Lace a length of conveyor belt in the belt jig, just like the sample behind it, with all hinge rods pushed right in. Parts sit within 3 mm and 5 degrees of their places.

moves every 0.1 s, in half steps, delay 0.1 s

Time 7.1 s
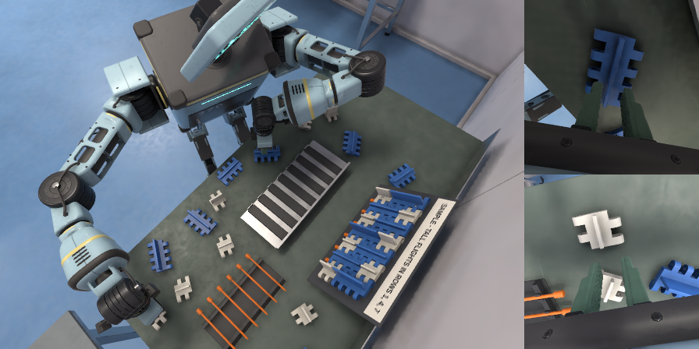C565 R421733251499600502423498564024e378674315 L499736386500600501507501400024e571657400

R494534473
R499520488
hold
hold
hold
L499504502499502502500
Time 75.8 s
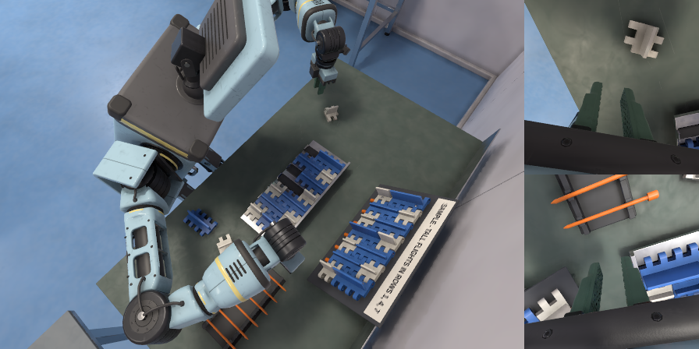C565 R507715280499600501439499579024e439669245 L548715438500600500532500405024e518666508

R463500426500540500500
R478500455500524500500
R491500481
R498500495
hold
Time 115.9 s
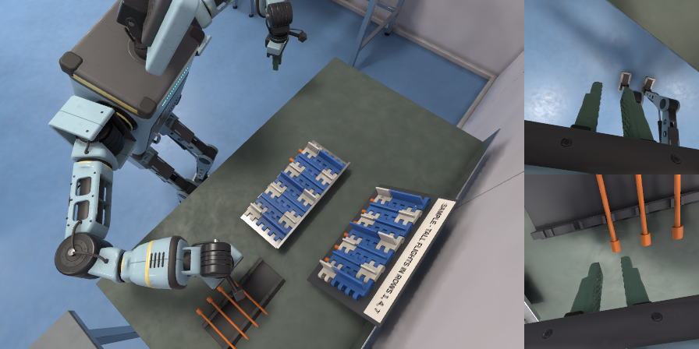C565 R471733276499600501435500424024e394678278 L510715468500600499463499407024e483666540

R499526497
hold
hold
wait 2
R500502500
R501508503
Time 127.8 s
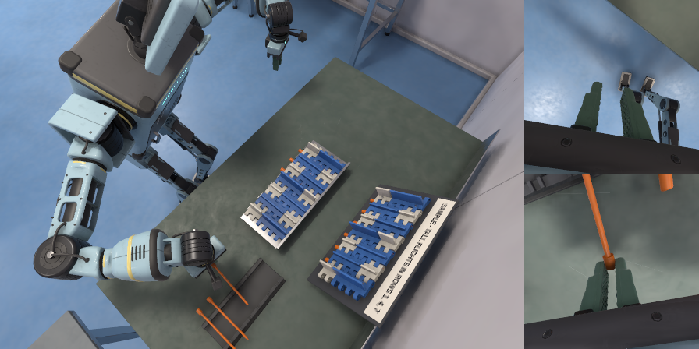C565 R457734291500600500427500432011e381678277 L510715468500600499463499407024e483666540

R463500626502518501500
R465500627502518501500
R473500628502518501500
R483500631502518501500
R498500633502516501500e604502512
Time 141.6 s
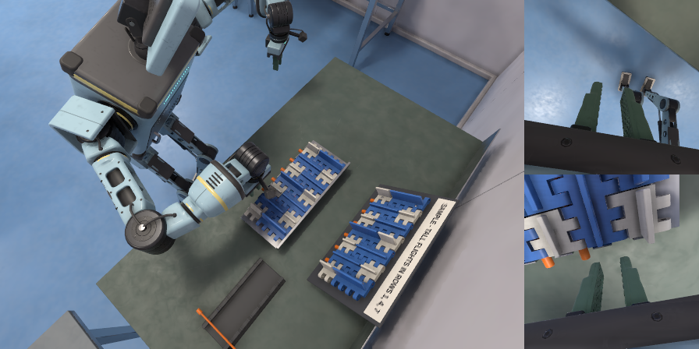C565 R484727334499600500435500424024e426677289 L510715468500600499463499407024e483666540

R424506396e387498445
R427508393500500500500e386496456
R434508389e392500467
R440508385e398502478 Le499494497
R448508380
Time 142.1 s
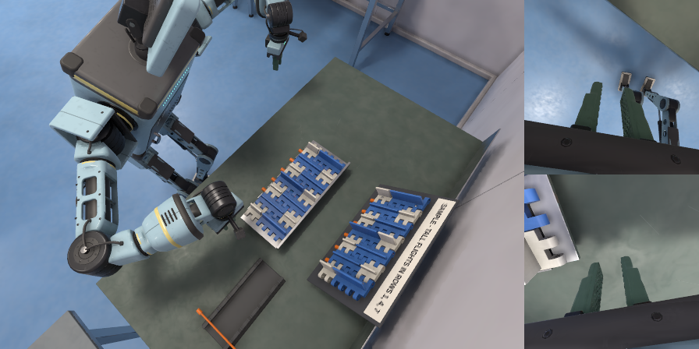C565 R468729307499600501435500424024e396678278 L510715468499600499463499407024e483666540

R454508378500500500500
R458510378
R463508378
R465508377
R464510379
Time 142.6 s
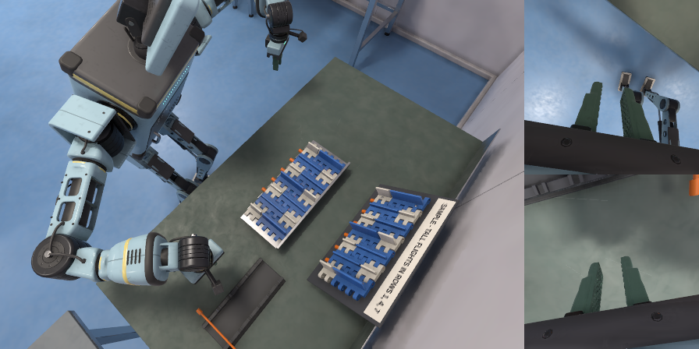C565 R457732274500600501435500424024e380678277 L510715468500600499463499407024e483666540

R468512389
R474514403
R482518433
R489518460
R497510483
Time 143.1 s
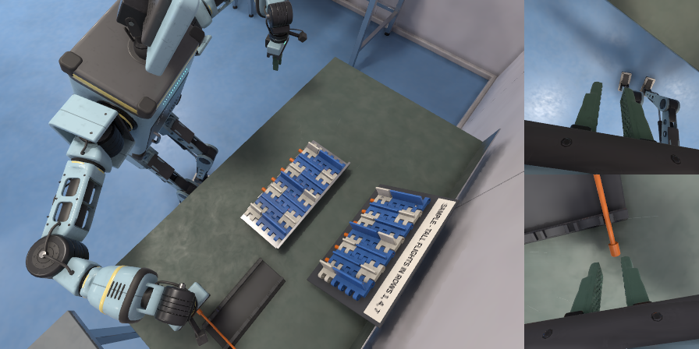C565 R450736252499600501435500424024e378679278 L510715468500600499463499407024e483666540

hold
hold
hold
hold
hold
R501500503
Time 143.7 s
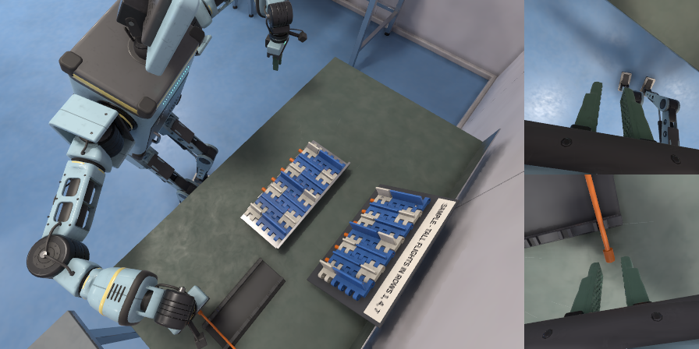C565 R450736251499600500435500424024e378679278 L510715468500600499463499407024e483666540

hold
hold
hold
R500506500
R498510499
R500520500e503496499
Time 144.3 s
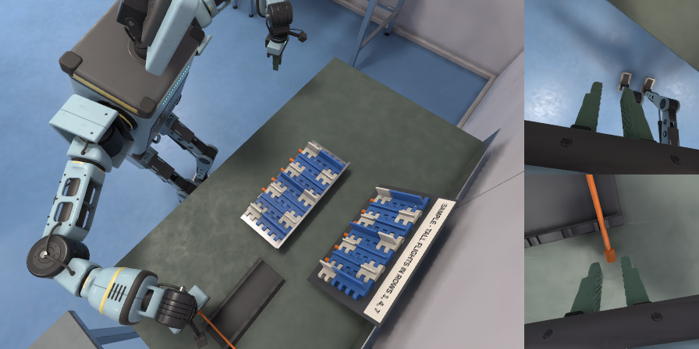C565 R450738252499600500435500424024e378680278 L510715468500600499463499407024e483666540

R500526500
R500518500
R500508500
hold
R500500500500500500476
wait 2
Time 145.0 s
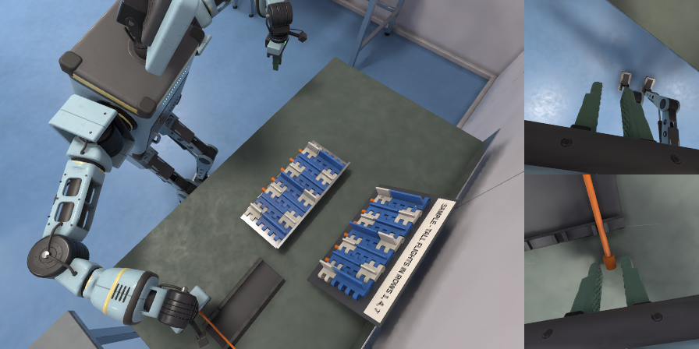C565 R450741252499600500435500424024e378679278 L510715468500600499463499407024e483666540

hold
hold
hold
hold
hold
R499486502
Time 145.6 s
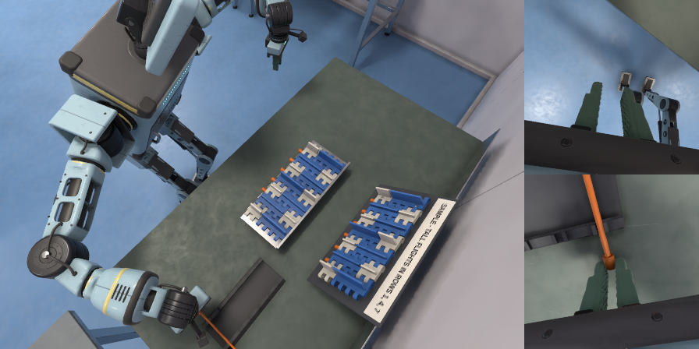C565 R450741252499600500435500424011e378679278 L510715468500600499463499407024e483666540

R500472511
R497470540500504500500
R494476576500508500500
R493486609500512500500
R491494627502514501500
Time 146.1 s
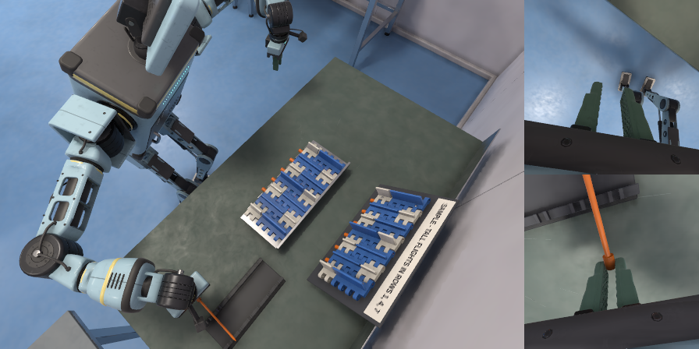C565 R449735267500600500431500428011e373678278 L510715468500600499463499407024e483666540

R490500636502516501500
R491500636502516501500
R491500636502516501500
R492500639502514501500
R492500639502514501500e544498495
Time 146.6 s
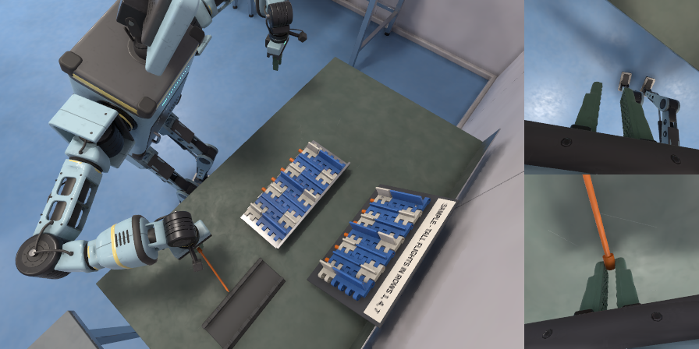C565 R447734303499600500421499438011e374679278 L510715468500600500463499407024e483666540

R493500637502516501500e561498497
R497500639502520501500e584502498
R503502640502518501500e611506506
R515502638502504501500e633508516
R526500632502486501500e649506534
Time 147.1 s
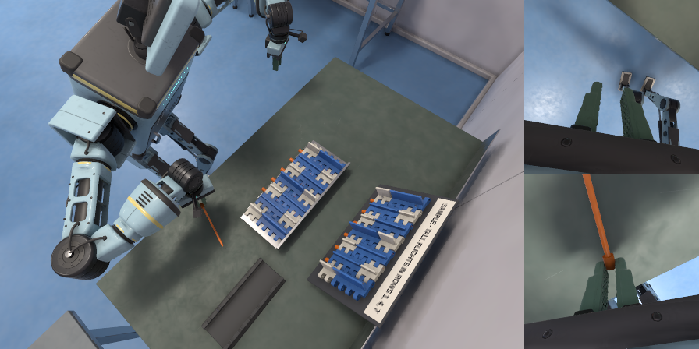C565 R447734340499600500414499449011e399679279 L510715468500600500463499407024e483666540

R541502619502468501500e647508548
R551502602502456501500e630508556
R546502569503462499500e588502548
R533502539501474498500
R518500514501486498500
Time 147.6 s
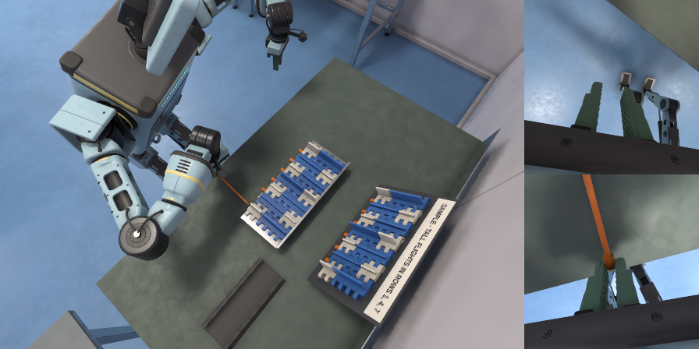C565 R457734362499600500433499426011e428680291 L510715468500600500463499407024e483666540

hold
R500500500
hold
hold
R506498496
R513498490
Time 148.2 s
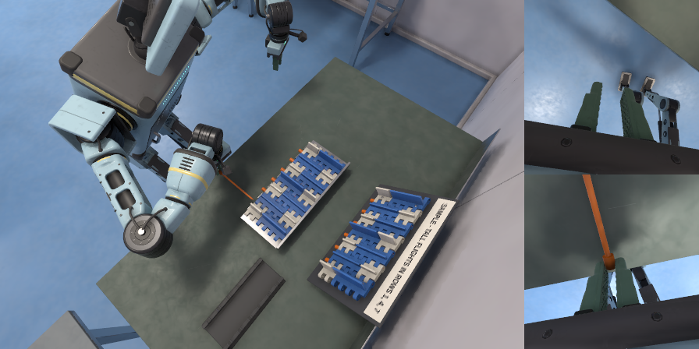C565 R458734363499600501435500424011e429681291 L510715468500600499463499407024e483666540

R518498484
R519500482
R526500477
R535500470
R543500462
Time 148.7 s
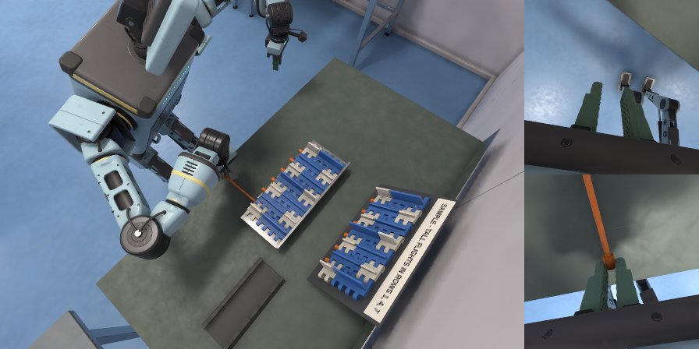C565 R465734357499600501435500424011e427681290 L510715468500600499463499407024e483666540

R549500459
R554500454
R556500453
R554500452
R550500457
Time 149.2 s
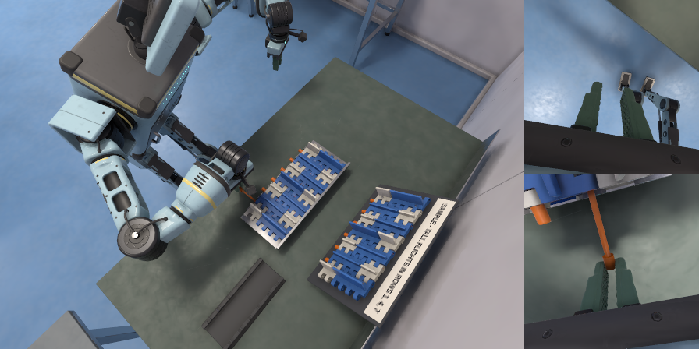C565 R479734345499600501435500424011e426681289 L510715468500600499463499407024e483666540

R546500461e505492502
R538500469
R527500479
R515500487
R507500494
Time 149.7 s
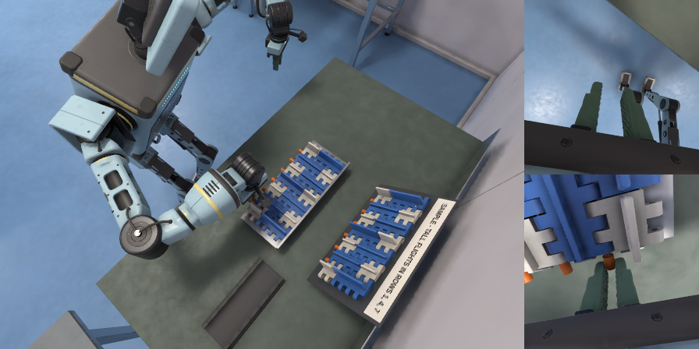C565 R488735337499600500435500424011e427680290 L510715468500600499463499407024e483666540

R503500497500500500514
R501500498500500500506
hold
hold
hold
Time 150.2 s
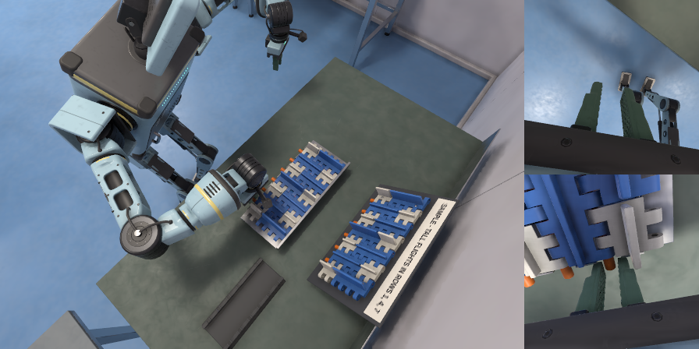C565 R488735337499600500435500424017e427680290 L510715468500600499463499407024e483666540

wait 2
R493490506
R485476515
R471454526
R457436538500500500507
R451426541
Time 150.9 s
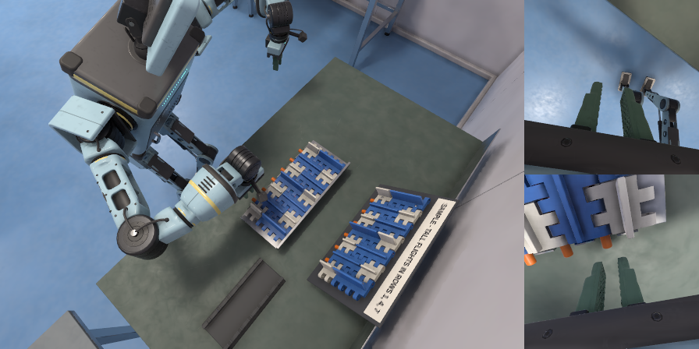C565 R481723343499600500435500424024e426676290 L510715468500600499463499407024e483666540

R452430540
R464448532
R478468521
R490486508
hold
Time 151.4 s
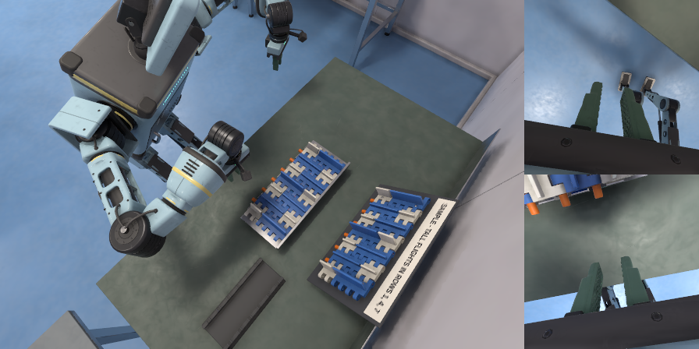C565 R474713349499600500435500424024e426671290 L510715468500600499463499407024e483666540

hold
hold
hold
hold
hold
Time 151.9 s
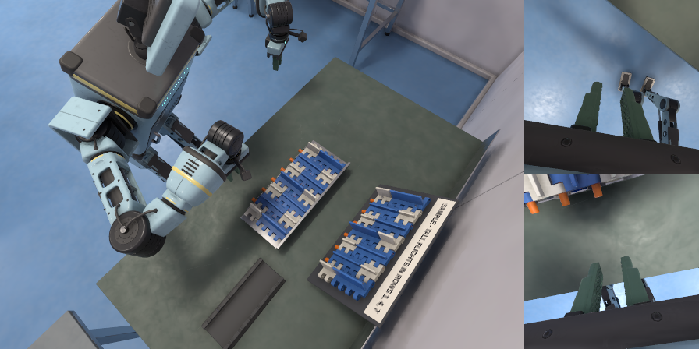C565 R474713349499600500435500424024e426671290 L510715468500600499463499407024e483666540

hold
hold
hold
hold
hold
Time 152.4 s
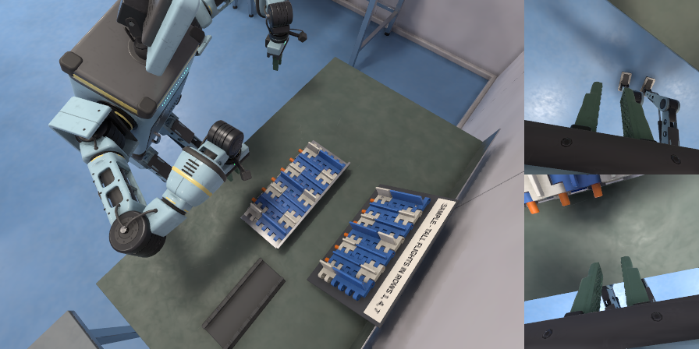C565 R474713349499600500435500424024e426671290 L510715468500600499463499407024e483666540

done
